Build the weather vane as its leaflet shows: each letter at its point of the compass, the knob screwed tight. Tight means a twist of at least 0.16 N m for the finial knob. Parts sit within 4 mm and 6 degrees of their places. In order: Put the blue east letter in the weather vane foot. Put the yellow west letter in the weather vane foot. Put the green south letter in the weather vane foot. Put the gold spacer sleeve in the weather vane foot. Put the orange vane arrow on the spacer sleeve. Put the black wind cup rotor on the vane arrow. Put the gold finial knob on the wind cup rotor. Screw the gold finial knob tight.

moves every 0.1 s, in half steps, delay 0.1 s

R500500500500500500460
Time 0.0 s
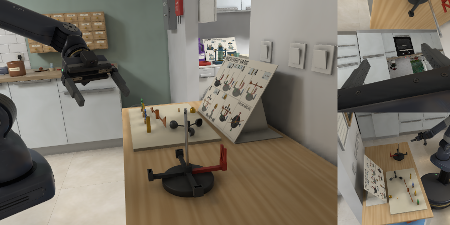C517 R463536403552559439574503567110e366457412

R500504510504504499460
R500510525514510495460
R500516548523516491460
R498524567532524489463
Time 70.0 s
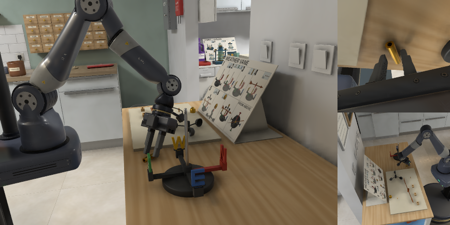C517 R482596445467586460577499436030e447478468

R506500508483500515500
R502500506486500511500
R500498504492500506500
R500498502
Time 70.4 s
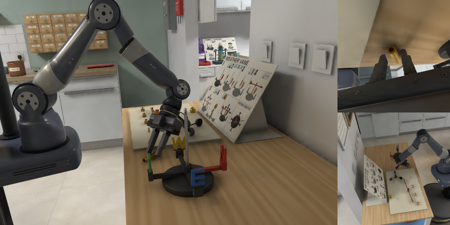C517 R484596446459576450577500436030e454484472

hold
R498500498500500500500
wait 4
R498498498
hold
hold
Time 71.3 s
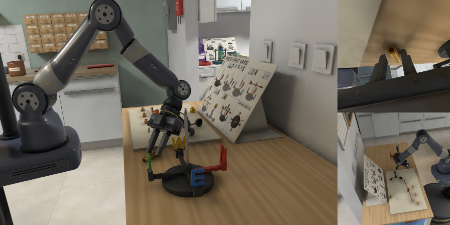C517 R484596446458576450577500436030e455485473

hold
R498500498
R498502496
R500502496500500500470
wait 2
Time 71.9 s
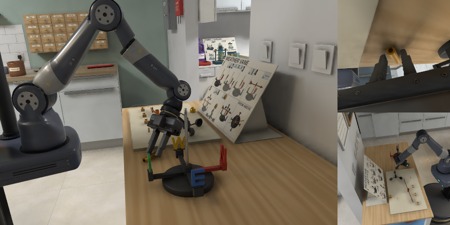C517 R484596446458576450577500436025e455485472

hold
hold
hold
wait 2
R498474498
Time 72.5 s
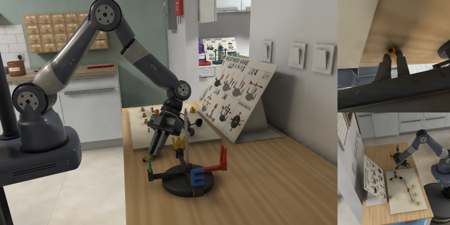C517 R484596446458576449577500436014e455485472

R498446498
R504418490508502492500
R511406477515504481500
R516410465525508471500
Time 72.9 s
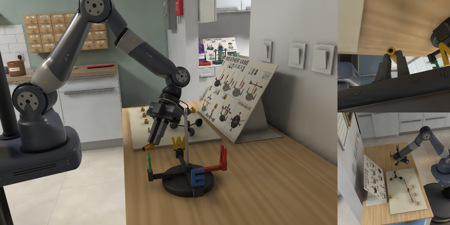C517 R485583444462580453576499435014e448479471

R522420459530510463500
R526424455532508460500
R528424457532508460500
R528426457532508460500
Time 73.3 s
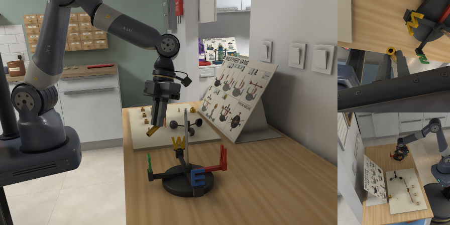C517 R490566435483595475571494430014e430466463

R528430457534508458500
R528434457534508458500
R528436457532508460500
R530438457532510460500
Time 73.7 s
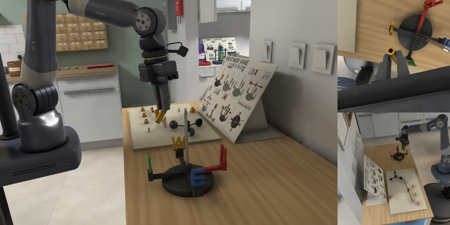C517 R497551426512599501564493423014e417461457

R530444457532510460500
R528446457532508460500
R526448457534508460500
R526450457532508460500
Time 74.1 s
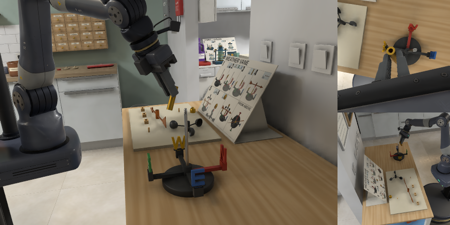C517 R503539417541588522556495417014e413461451

R526454459530508463500
R520472467525506469500
R515496475517504479500
R507510488510504490500
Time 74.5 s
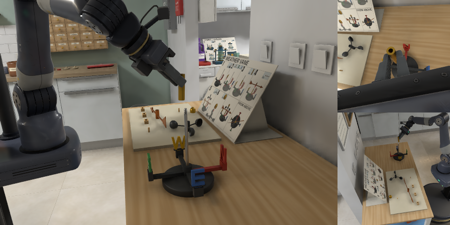C517 R508532408563569536551499414014e413463444

R502514496504502496500
R498508502
hold
hold
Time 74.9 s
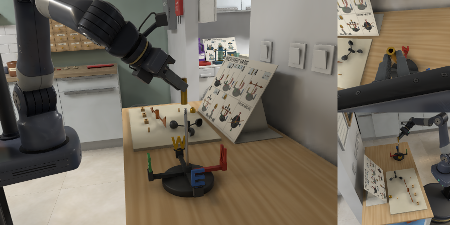C517 R509534407565566537550500413014e415464441

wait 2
R500500500
R500502500
R500506500
R502510500
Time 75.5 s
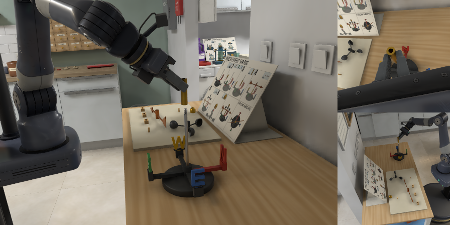C517 R509534407565566537550500413014e415464441

R502510500
R502510500
R500510500
R498510500
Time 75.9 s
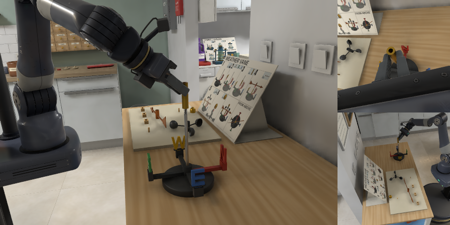C517 R509537407565566537550500413014e416464440

R498508500
R498508500
R500506500
hold
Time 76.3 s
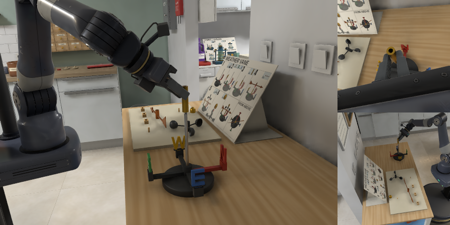C517 R509539407565566537550500413014e416465440

hold
R498502502
R498520500
R500540500
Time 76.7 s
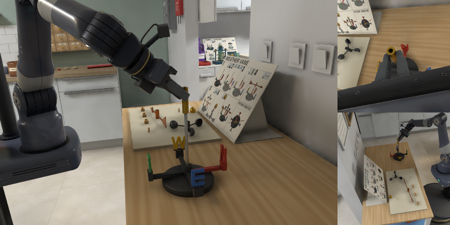C517 R509540407565566537550500413014e416465440

R500556500
R500562500
R500566498
R500568498
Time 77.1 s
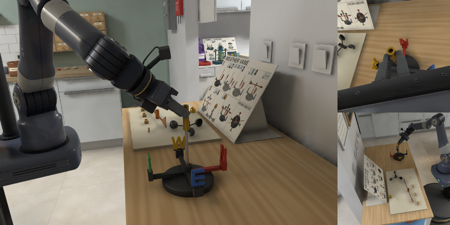C517 R509553407565566538550500413014e420468436

R500566498
R500566498
R500564498
R500558498
